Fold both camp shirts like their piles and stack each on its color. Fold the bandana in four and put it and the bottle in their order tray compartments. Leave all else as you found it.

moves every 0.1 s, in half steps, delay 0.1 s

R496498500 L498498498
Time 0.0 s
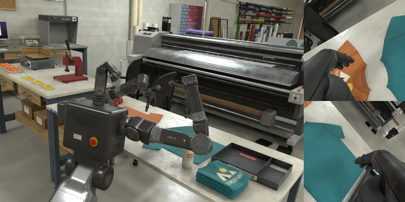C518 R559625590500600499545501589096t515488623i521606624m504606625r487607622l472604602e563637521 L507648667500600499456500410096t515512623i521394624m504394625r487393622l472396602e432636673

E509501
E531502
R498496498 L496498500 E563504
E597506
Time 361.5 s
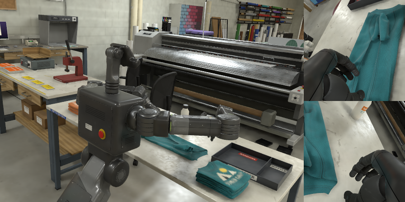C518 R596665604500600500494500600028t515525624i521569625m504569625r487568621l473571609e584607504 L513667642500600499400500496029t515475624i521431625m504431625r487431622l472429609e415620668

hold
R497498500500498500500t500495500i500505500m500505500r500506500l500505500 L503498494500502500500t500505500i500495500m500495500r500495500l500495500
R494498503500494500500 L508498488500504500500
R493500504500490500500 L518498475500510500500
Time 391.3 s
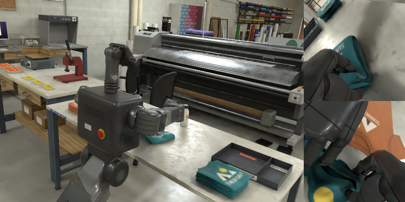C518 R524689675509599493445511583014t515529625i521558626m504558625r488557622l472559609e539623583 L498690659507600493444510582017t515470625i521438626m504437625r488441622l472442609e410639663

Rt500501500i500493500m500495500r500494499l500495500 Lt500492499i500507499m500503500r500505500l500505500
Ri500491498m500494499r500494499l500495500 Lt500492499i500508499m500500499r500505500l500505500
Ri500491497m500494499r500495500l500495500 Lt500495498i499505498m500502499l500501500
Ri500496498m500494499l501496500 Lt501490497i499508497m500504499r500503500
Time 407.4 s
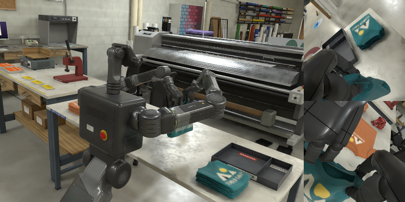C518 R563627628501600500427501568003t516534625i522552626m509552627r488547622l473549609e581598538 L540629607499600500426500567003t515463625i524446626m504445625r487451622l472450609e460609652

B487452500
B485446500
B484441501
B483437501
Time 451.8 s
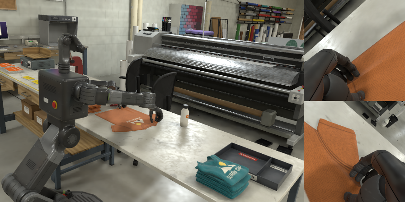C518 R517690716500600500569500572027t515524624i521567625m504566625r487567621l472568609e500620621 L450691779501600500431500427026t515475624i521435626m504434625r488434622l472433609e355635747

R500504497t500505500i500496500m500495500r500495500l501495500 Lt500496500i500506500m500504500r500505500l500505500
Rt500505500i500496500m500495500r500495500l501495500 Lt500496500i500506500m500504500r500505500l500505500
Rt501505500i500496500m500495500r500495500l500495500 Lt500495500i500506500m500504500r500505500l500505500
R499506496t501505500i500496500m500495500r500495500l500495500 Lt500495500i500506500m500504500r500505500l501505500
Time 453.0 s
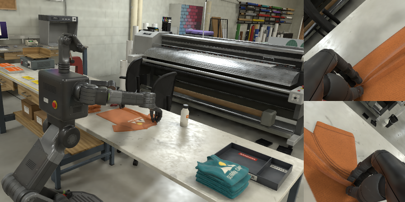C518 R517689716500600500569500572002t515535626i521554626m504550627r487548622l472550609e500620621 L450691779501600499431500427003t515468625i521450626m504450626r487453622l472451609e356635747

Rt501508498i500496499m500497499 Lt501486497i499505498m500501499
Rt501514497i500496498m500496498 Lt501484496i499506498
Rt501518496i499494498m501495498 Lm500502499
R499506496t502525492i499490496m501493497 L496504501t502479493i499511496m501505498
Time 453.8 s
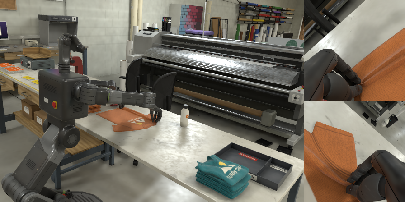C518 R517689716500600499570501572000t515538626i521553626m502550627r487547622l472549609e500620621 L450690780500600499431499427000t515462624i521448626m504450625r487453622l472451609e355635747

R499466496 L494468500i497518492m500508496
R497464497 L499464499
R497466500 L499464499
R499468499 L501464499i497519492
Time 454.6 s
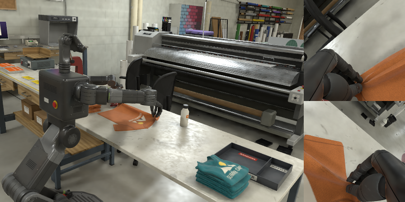C518 R517677716500600499570501572000t516538625i521553626m502550627r487547622l472549609e501615619 L449678780500600499432499427000t515462624i522449626m503452625r487453622l472451609e354630749

R497478497 L499478499t503470486m502507496
R497486497 L500484500
hold
L499496499
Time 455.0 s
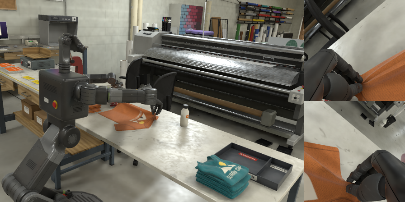C518 R516674715500600499570501572000t516538625i521553626m502550627r487547622l472549609e502613619 L449675780500600498432499427000t516461625i523449626m505451625r487453622l472451609e354629749

hold
hold
hold
hold
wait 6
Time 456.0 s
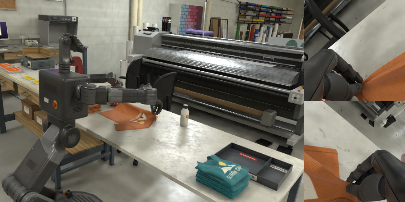C518 R516674715500600499570501572000t516538625i521553626m502550627r487547622l472549609e502613619 L449675780500600498432499427000t516461625i523449626m505451625r487453622l472451609e354629749

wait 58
R500486497501500499500e500488500 L499488499501500499500
R500472497503498497500 L500474497503500497500
R502454496506498495500 L502454496506498495500
R502444496507496493500 L503442492507498493500
R506430495509496492500 L503434492509498492500
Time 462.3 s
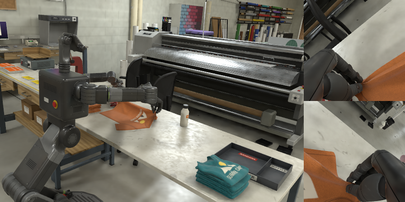C518 R517669715502600501569498572000t516538625i521553626m502550627r487547622l472549609e502610617 L450670780502600501432502426000t516461624i523449626m505451625r487453622l472451609e353627750

R509426495509496492500 L505430490509498492500e495472507
R509424498509496492500 L506428492509498492500
R509426498509496492500e502470485 L506426492509498492500
R509426498509498492500 L508428490510498491500
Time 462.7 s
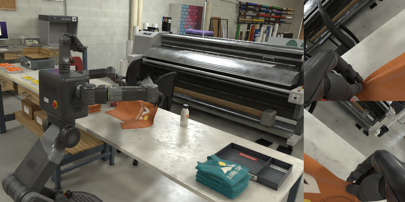C518 R519655715508599507567490574000t516538625i521553626m502550627r487547622l472549609e503605613 L451657778507599507434510426000t516461624i523449626m505451625r487453622l472451609e353622751

R510428496510498491500 L510428491510498491500
R513428496510500491500 L512430492510498491500
R517428498512500489500 L516428494510500491500
R518430500510500491500 L519432497510500491500
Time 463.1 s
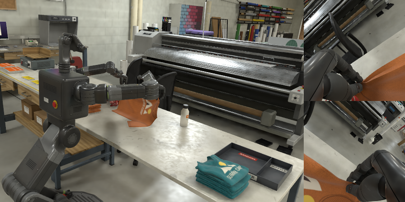C518 R521641715513598514565481573000t516538625i521553626m502550627r487547622l472549609e503601610 L454643777513598514435519426000t516461624i523449626m505451625r487453622l472451609e354617751

R523430501512500489500e499478490 L521432500512500489500
R527430503512500489500e499478493 L524432503512500489500
R530432503512500489500e499480496 L525432504512500489500e521472497
R528430507512500489500e497484500 L525432504512500489500e521468497
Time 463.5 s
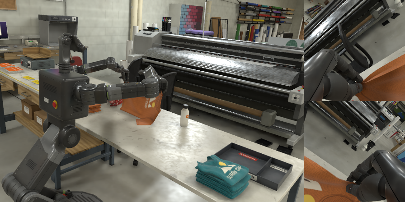C518 R526628716520596521564471571000t516539625i521553626m502550627r487547622l472549609e503597608 L459631778520596521437529428000t516461624i523448626m505451625r487453622l472451609e358614751

R528428510512500489500e496480504 L527428503512500489500
R525438513512500489500 L524438505512500489500
R526436514512500489500 L525434510512500489500
R526438514512500489500 L525436513513500488500
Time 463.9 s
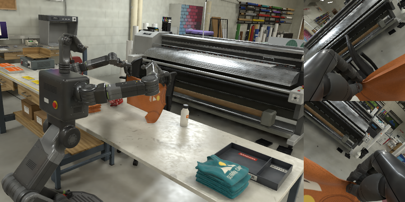C518 R532616718526592529561461569000t516539625i521553626m502550627r487547622l472549609e503594609 L464618780526592529439539431000t516461624i523448626m505451625r487453622l472451609e362608750

R528438516513500488500 L525440515513500488500
R530440518513500488500 L527442518513500488500
R533442521513500488500 L530444521513500488500
R531444523513500488500 L531444523513500488500
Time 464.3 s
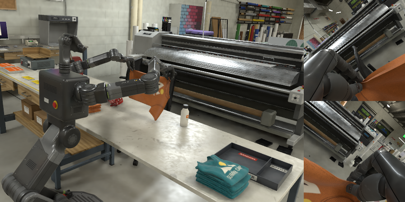C518 R539604722533587536558451565000t516539625i521553626m502550627r487547622l472549609e502592612 L470607783533587536442548434000t516461624i523448626m505451625r487453622l472451609e367605748

R529450523512500489500 L527448521512500489500
R523458520510500491500e493488522 L522458518510500491500
R518466514507500493500 L515470513507500493500
R510480508 L507482507
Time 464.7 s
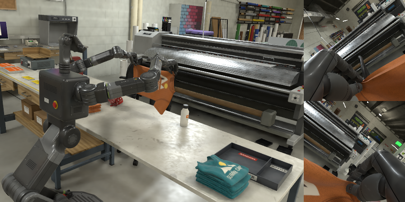C518 R545596727538582542555443562000t516539625i522553626m502550627r487547622l472549609e500590615 L476598788538582542446557438000t516461624i523448626m505451625r487453622l472451609e371601746

R501492501 L500492500
hold
hold
hold
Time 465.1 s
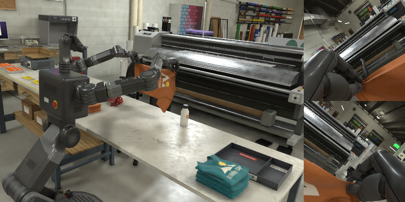C518 R545594727539582543554442561000t516539625i522553626m502550627r487547622l472549609e500590616 L477596788539582543446558439000t516461624i523448626m505451625r487453622l472451609e371601746

hold
L496498501
hold
hold
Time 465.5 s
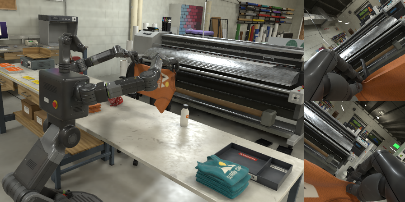C518 R545594727539582543554442561000t516539625i522553626m502550627r487547622l472549609e500590616 L477596788539582543446558439000t516461624i523448626m505451625r487453622l472451609e371601746

hold
hold
hold
hold
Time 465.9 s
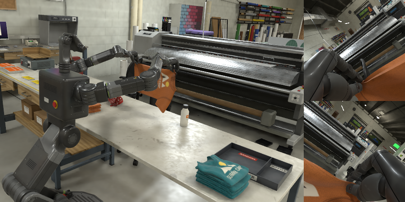C518 R545594727539582543554442561000t516539625i522553626m502550627r487547622l472549609e500590616 L477596789539582543446558439000t516461624i523448626m505451625r487453622l472451609e371601746

hold
hold
hold
hold
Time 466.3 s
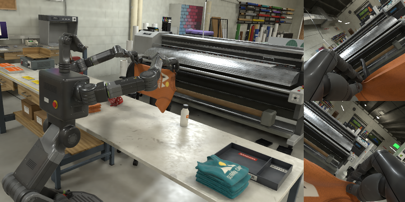C518 R545594727539582543554442561000t516539625i522553626m502550627r487547622l472549609e500590616 L477596789539582543446558439000t516461624i523448626m505451625r487453622l472451609e371601746

hold
hold
hold
hold
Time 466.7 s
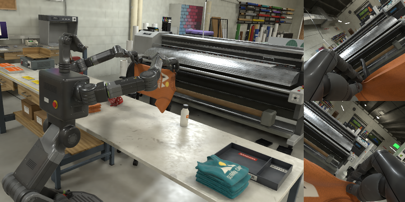C518 R545594727539582543554442561000t516539625i522553626m502550627r487547622l472549609e500590616 L477596789539582543446558439000t516461624i523448626m505451625r487453622l472451609e371601746

hold
hold
hold
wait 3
R499506501 L500504500
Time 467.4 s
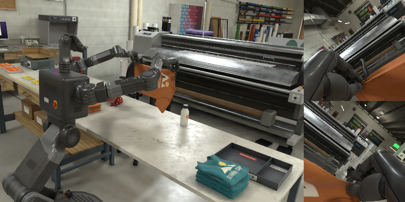C518 R545594727539582543554442561000t516539625i522553626m502550627r487547622l472549609e500590616 L477596789539582543446558439000t516461624i523448626m505451625r487453622l472451609e371601746

R503518503 L501512501
R504534504 L504528502499500499500
R504544502 L503538500
R496548496499500501500 L499546496497500500500
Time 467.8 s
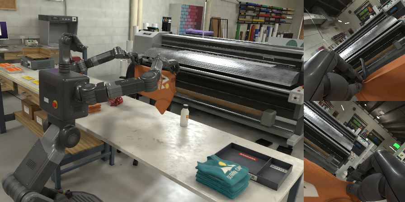C518 R546600728539582543554442561000t516539625i522553626m502550627r487547622l472549609e501593616 L478601789539582542446558438000t516461624i523448626m505451625r487453622l472451609e371604746

R486550488497500503500 L489546488497500503500e485520508
R477546480497500503500e508518479 L478548482497500503500
R470546476496500504500e507512475 L470546476497500503500
R467542473496500504500 L469544474496500504500
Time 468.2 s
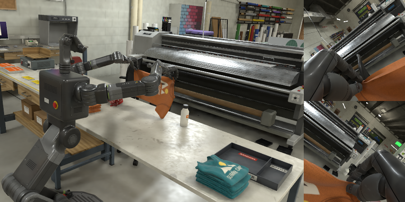C518 R543610725537583541555444562000t516539625i522553626m502550627r487547622l472549609e503597612 L475611786538583541446556437000t516461624i523448626m505451625r487453622l472451609e367609748

R467542473494500505500 L470542473494500505500
R469544472494500505500 L470546473494500505500
R470540470494500505500 L469544472494500505500
R469540469494500505500 L466542471494500505500
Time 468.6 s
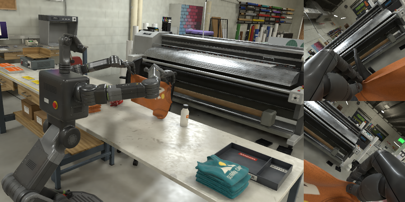C518 R538618720534586538557448564000t516539625i522553626m502550627r487547622l472549609e504600606 L469620781535586538444552435000t516461624i523448626m505451625r487453622l472451609e362613750

R469540469494500505500 L465538470494500505500
R468538470496500504500 L465538470494500505500
R469538469496500504500 L468538470494500505500
R469538469496500504500e501506475 L469540469496500504500e476514503
